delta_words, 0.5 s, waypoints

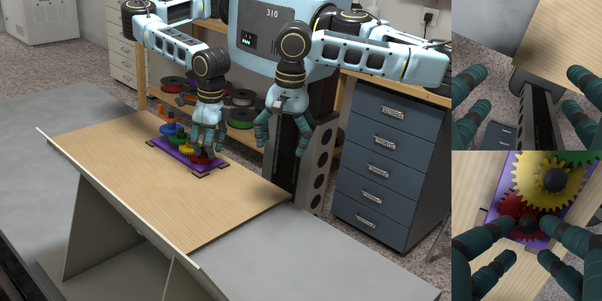R -19 548 988, 0 100 0, 39 0 92, 20, tips 19 -18 131, 19 19 131, -19 18 131, -19 -18 131. L 142 454 859, 0 100 0, -92 0 38, 69, tips 18 43 131, 19 -42 131, -19 -43 131, -19 42 131. Base. Camera 608, 2 49 87, 100 -4 0

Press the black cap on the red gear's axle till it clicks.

R right 0 close 7t500505500i500499500m500491500r500509500 L right 0 open 1t500500500i500500500m500500500r500500500 B500500500
